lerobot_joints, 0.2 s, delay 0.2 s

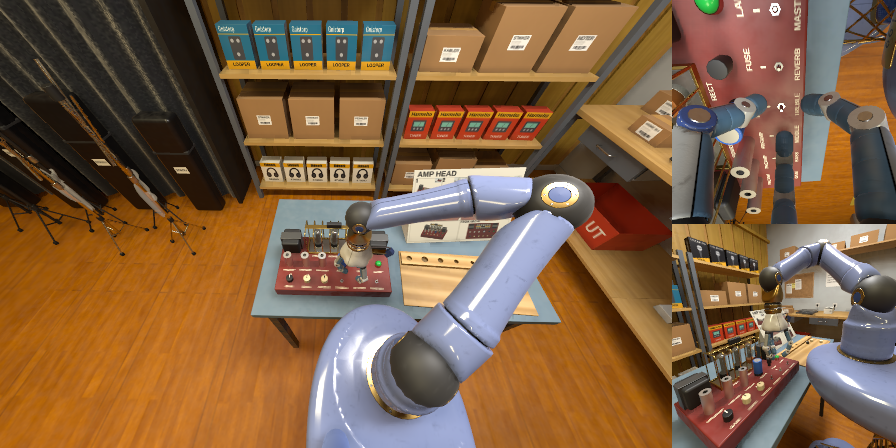R joints 51 55 88 138 -64 64 -67, 334 94 145, -4 0 -100, -83 56 3, 36, tips 0 -26 147, 22 13 147, -22 13 146. Torso joints 597. Base. Head 0 52. Camera 15 151 794, 61 0 -79, 0 -100 0
{"j1.pos": 51.1, "j2.pos": 55.1, "j3.pos": 87.7, "j4.pos": 138.1, "j5.pos": -63.9, "j6.pos": 63.7, "j7.pos": -66.6, "grip.pos": 25, "thumb_x.pos": 0.0, "thumb_y.pos": -26.0, "thumb_z.pos": 146.9, "index_x.pos": 22.2, "index_y.pos": 12.8, "index_z.pos": 146.5, "middle_x.pos": -22.3, "middle_y.pos": 13.4, "middle_z.pos": 146.4, "t1.pos": 596.8, "forward.pos": 0.0, "left.pos": 0.0, "turn_left.pos": 0.0, "pan.pos": 0.1, "tilt.pos": 52.1}

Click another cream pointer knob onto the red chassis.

{"j1.pos": 75.4, "j2.pos": 54.1, "j3.pos": 90.3, "j4.pos": 142.5, "j5.pos": -63.9, "j6.pos": 63.2, "j7.pos": -66.3, "grip.pos": 26, "thumb_x.pos": 0.0, "thumb_y.pos": -26.0, "thumb_z.pos": 146.9, "index_x.pos": 22.3, "index_y.pos": 12.7, "index_z.pos": 146.5, "middle_x.pos": -22.4, "middle_y.pos": 13.4, "middle_z.pos": 146.3, "t1.pos": 596.7, "forward.pos": 0.0, "left.pos": 0.0, "turn_left.pos": 0.0, "pan.pos": 0.0, "tilt.pos": 52.1}
